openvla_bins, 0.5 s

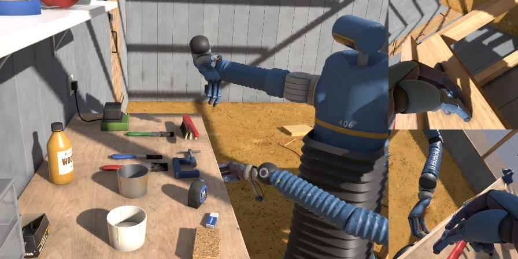R 71 -112 1526, -3 94 35, 43 33 -84, 10, tips 17 24 144, 15 64 142, 6 35 81, -9 31 70. L 69 205 1504, -96 29 1, 9 35 -93, 8, tips 15 -30 144, 23 -53 142, 6 -53 142, -11 -53 137. Camera 742, 3 -94 -35

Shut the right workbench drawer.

128 128 128 128 128 128 19 128 128 128 128 128 128 128 128 128 128 128 128 97 128 125 128 128 128 18 128 128 128 128 128 128 128 128 128 128 127 128
